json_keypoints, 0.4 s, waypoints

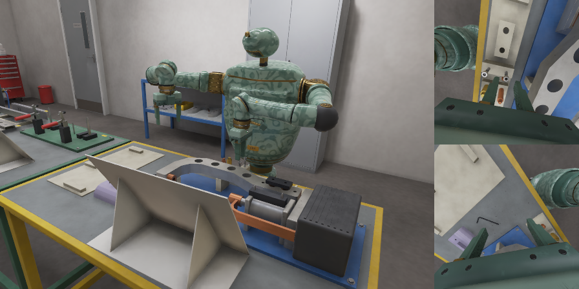R 418 -301 207, 0 0 -100, -87 50 0, 84. L 401 34 105, 0 0 -100, 100 -6 0, 32. Base. Camera 1356 419 545, -83 -43 -36, -46 89 2
{"right": {"points": [418.0, -301.4, 326.5, 463.2, -327.4, 206.6, 373.2, -275.5, 206.4]}, "left": {"points": [400.5, 33.8, 225.0, 426.5, 32.2, 105.1, 374.7, 35.4, 105.0]}, "base": [0.0, 0.0, 0.000]}

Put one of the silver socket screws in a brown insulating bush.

{"right": {"points": [418.2, -301.3, 326.4, 463.4, -327.3, 206.5, 373.4, -275.3, 206.3]}, "left": {"points": [399.5, 33.3, 213.0, 425.6, 31.7, 93.0, 373.8, 34.8, 93.0]}, "base": [0.0, -0.1, 0.000]}
